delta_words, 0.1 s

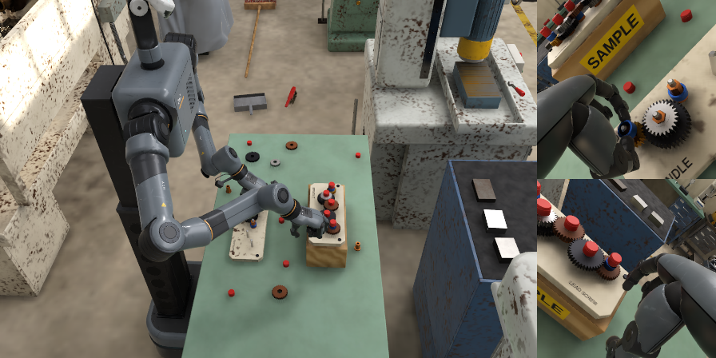R 69 1195 969, 0 100 0, 100 0 3, 43, tips 17 6 120, 27 87 121, 6 44 75, -13 40 67. L -111 1319 1213, 0 100 0, -96 0 30, 8, tips 17 -29 107, 25 -61 108, 6 -45 64, -13 -42 57. Base. Camera 1358, -4 70 71, 100 5 0

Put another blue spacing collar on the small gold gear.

R tipaway 0 open 1t500500500i500500500m500500500r500500500 L down 5 away 1 close 8t501494498i500507497m500500501r500501500 B500500500
